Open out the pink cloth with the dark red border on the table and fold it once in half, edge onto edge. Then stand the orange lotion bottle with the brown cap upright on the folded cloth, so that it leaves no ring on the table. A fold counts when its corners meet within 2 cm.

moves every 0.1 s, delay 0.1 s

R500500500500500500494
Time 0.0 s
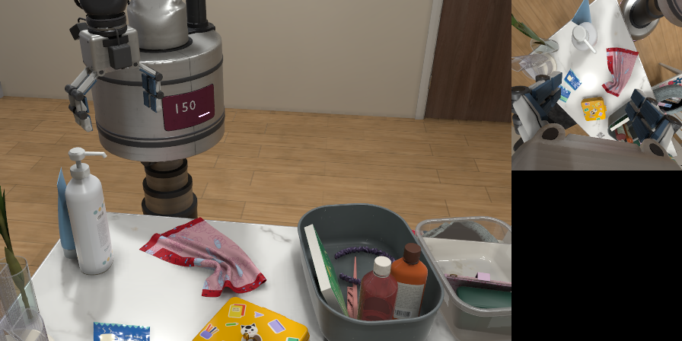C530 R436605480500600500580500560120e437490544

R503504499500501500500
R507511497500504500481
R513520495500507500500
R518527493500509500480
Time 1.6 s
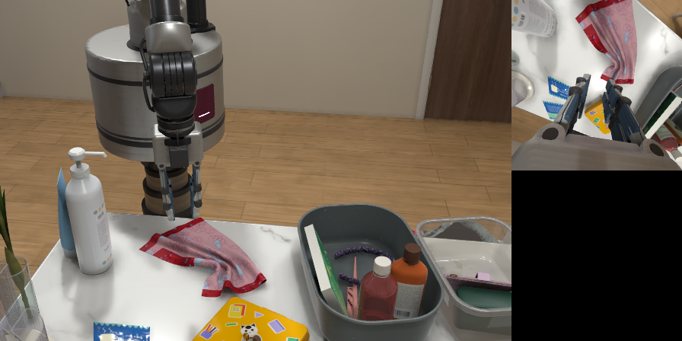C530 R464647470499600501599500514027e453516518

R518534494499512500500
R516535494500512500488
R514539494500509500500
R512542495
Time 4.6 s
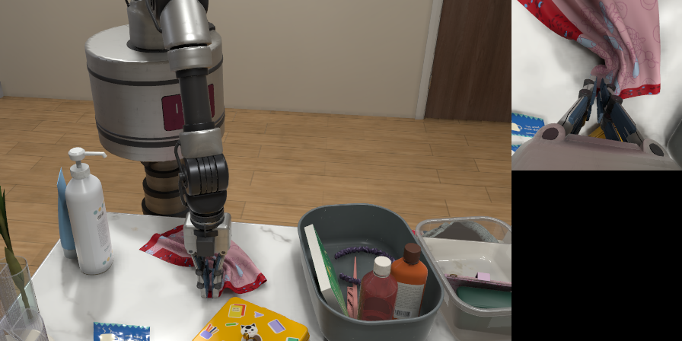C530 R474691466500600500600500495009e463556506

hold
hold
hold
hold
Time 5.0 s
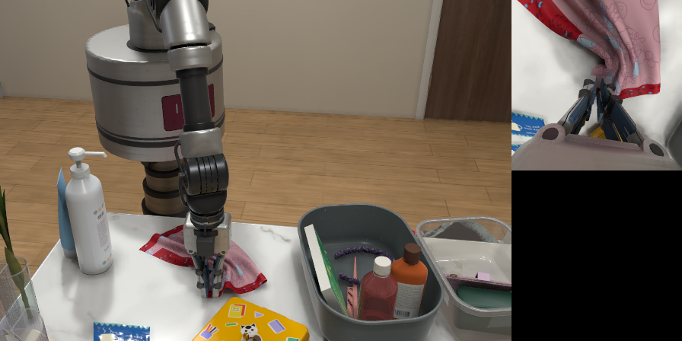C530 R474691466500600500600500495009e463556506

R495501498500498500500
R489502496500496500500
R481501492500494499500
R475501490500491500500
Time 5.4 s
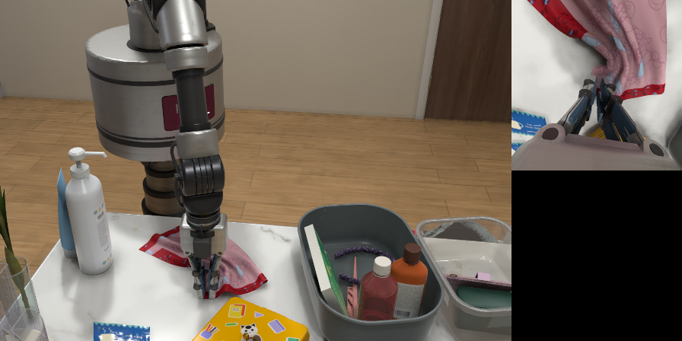C530 R472691465500600500600500498009e462556506

R472502487500490500500
R471501487500489500500
R470501486500489500500
R471501484500490500500
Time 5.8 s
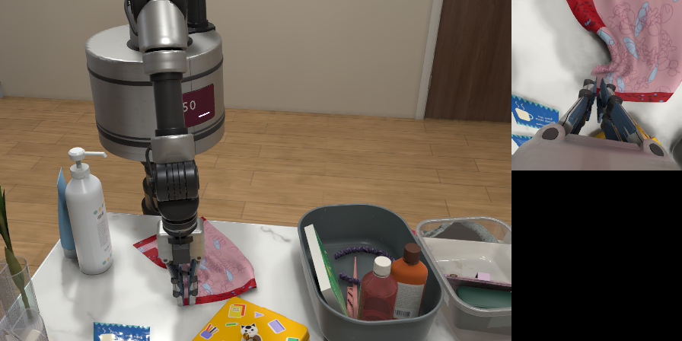C530 R461691460500600500599500512009e454557504

R473501482500493500500
R476501481500496500500
R480501483
R487501486
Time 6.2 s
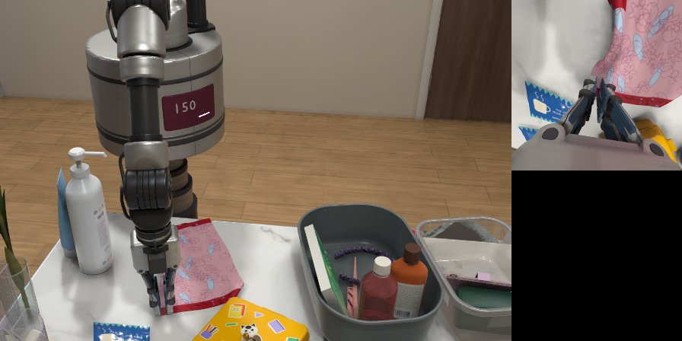C530 R451691453501600500598499521009e447561503

R493501492
hold
hold
hold
R500494499500504501500
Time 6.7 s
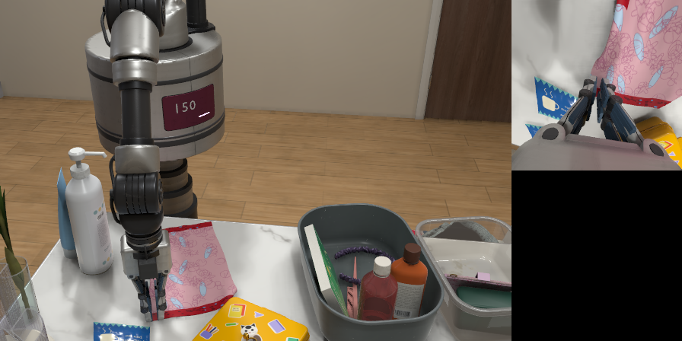C530 R448691451500600500598499521009e444563502

R501485499500509501503
R505475499500517500500
R509472501500525500507
R513477501500534500500
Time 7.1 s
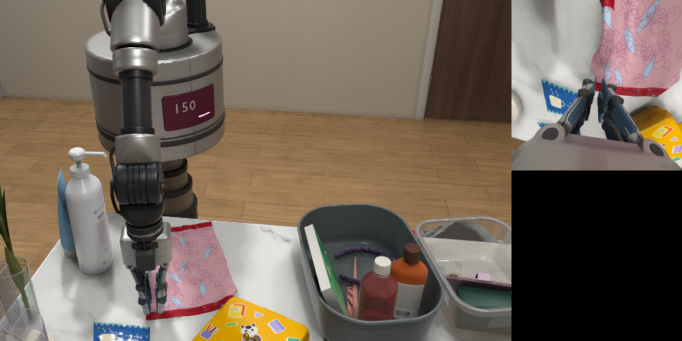C530 R449684450500600500600500505013e445558503

R516486501500540500508
R519492501500543500500
R521494501500544500509
R522494501500544500500
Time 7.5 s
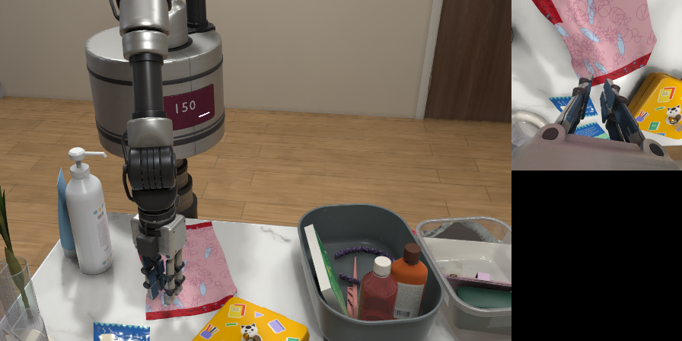C530 R456679451500600500588500452024e449552504

R522494501500544499507
R520494500500540499500
R517495501500535500503
R513497501500527500500
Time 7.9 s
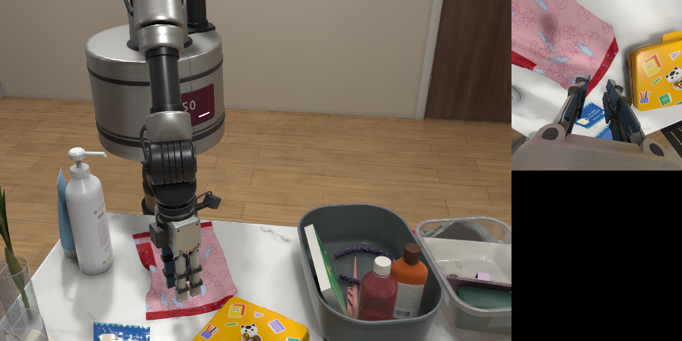C530 R464676451500600500548500412034e453551505

R508498501500518500500
R504499500500509500500
hold
hold
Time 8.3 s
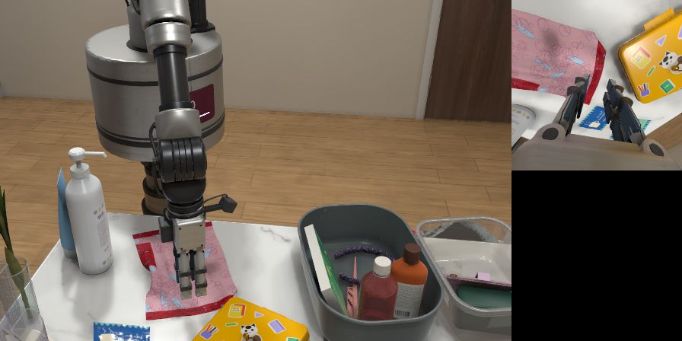C530 R467675451500600500527500404035e456550505

hold
R499508500500501499500
R499516500500502499500
R498526501500503500500
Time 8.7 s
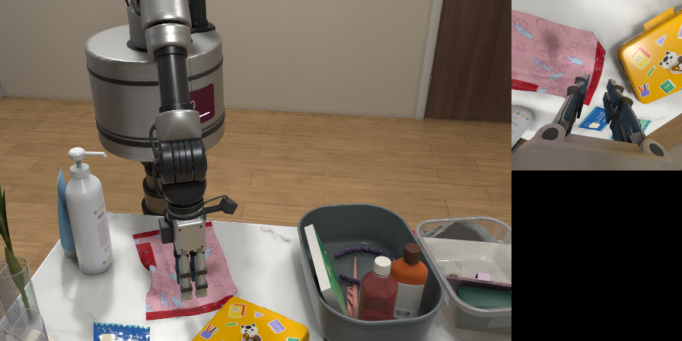C530 R467677451500600500527500404035e456551505

R499528500500504500500
R499526501
R499519500
R499514500
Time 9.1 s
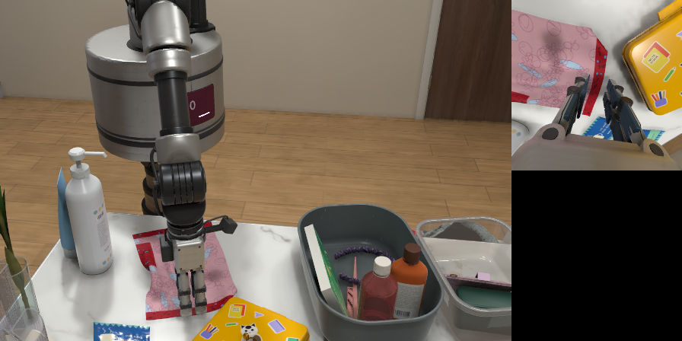C530 R466687452500600500523500403035e456560504

R500512500500501500496
R500507501
R500503502500500500485
R499503504
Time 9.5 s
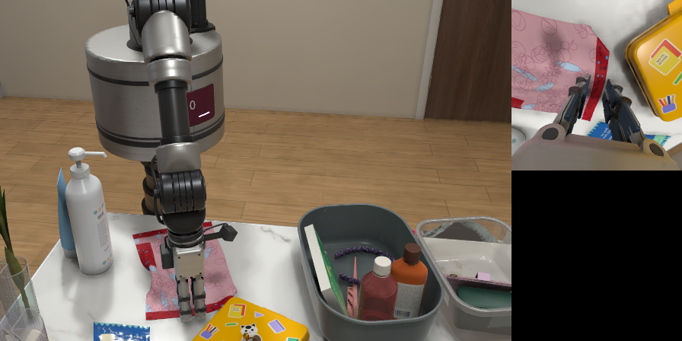C530 R466691452500600501522501402029e456564504

R499503505499500500490
R499503507499500500490
R498504508
R499503505500500500497
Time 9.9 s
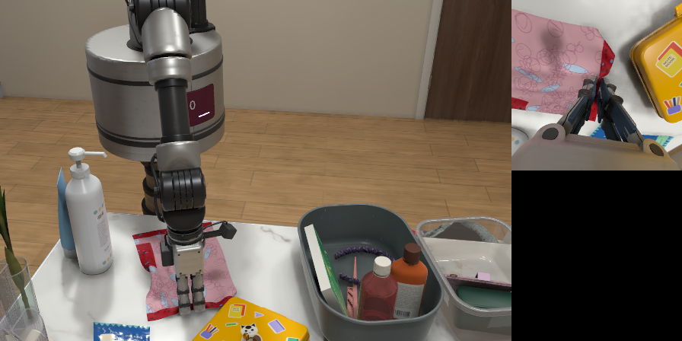C530 R466691454500600500522500402010e456563504

hold
hold
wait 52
R499496504500499500500
R498488507
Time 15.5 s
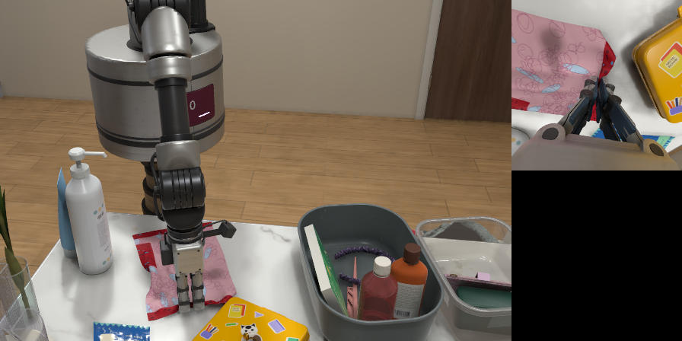C530 R465691454500600500522500402006e456562504

R497478511
R496471515
R494468522
R492468528
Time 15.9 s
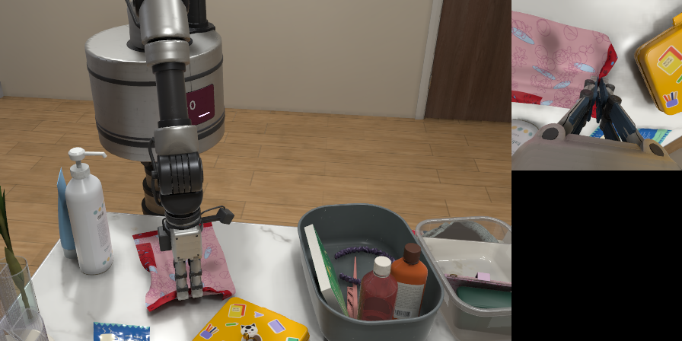C530 R464684458500600499523499403006e455552505

R490470533501499500500
R490472536
R489479540
R488486542
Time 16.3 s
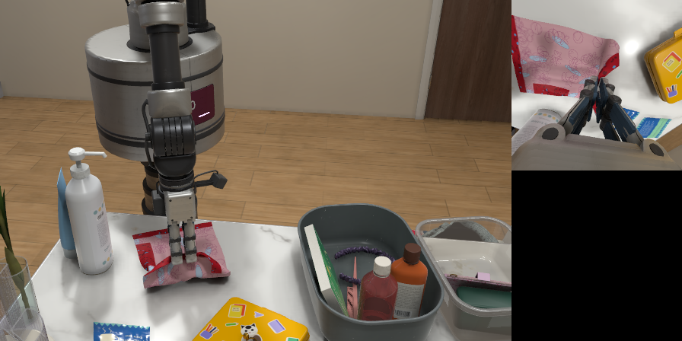C530 R461672471500600499523499403006e454535509

R487496544501499500500
R487503543
R488512543
R489519541501499501500
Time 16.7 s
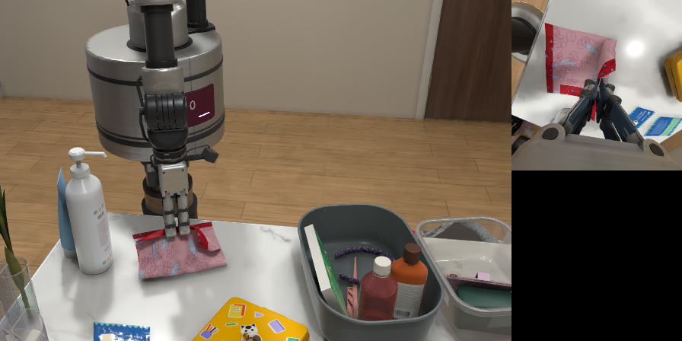C530 R456669488501600500524499403006e452526512

R489525538
R490528536
R491527532
R492524529
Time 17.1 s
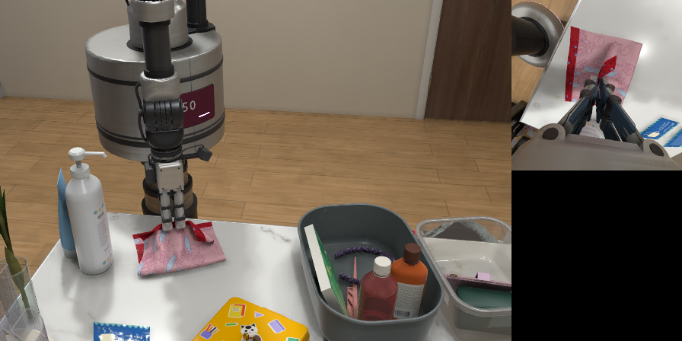C530 R452678503500600500525500403006e451532510

R494518522
R495513515
R498506507
hold
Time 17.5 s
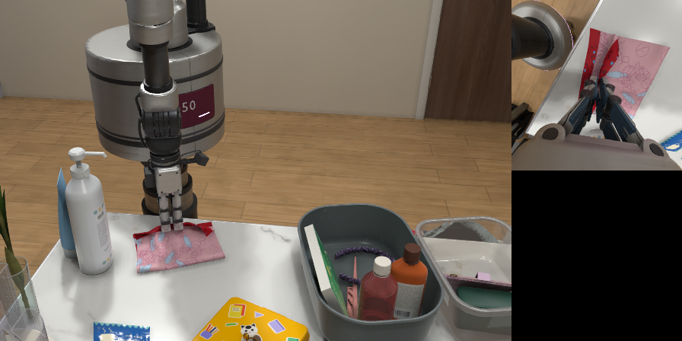C530 R449686512500600500525500403006e450539507

hold
R500500500
hold
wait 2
R499503503
